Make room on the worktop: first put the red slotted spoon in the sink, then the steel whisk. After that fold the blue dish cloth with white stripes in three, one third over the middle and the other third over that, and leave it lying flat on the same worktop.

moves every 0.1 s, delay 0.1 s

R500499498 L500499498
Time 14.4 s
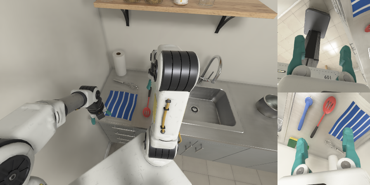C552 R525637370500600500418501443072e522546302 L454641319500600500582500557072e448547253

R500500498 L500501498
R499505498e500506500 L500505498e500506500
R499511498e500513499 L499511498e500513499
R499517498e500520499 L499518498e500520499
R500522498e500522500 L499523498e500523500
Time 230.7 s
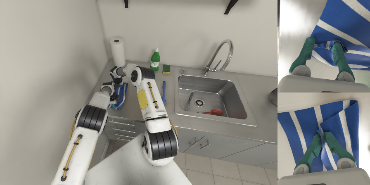C552 R463685410497597523600504494001e507593344 L458683366501600507500493600036e463593293

hold
hold
hold
hold
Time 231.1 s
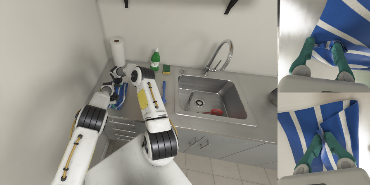C552 R463685410497597523600504494001e507593344 L458683366501600507500493600036e463593293

hold
hold
hold
hold
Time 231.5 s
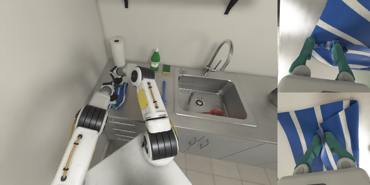C552 R463685410497597523600504494001e507593344 L458683366501600507500493600036e463593293

hold
hold
hold
hold
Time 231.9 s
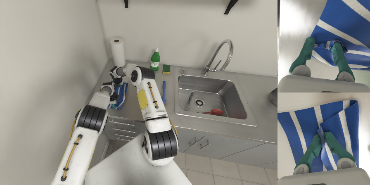C552 R463685410497597523600504494001e507593344 L458683366501600507500493600036e463593293

hold
hold
hold
hold
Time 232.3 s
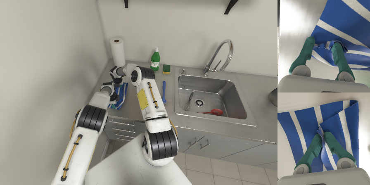C552 R463685410497597523600504494001e507593344 L458683366501600507500493600036e464593293

hold
hold
hold
hold
hold
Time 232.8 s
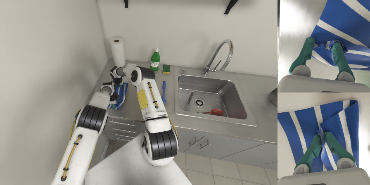C552 R463685410497597523600504494001e507593344 L458683366501600507500493600036e464593293

hold
hold
L499500498500503500495
L499501497500508500490
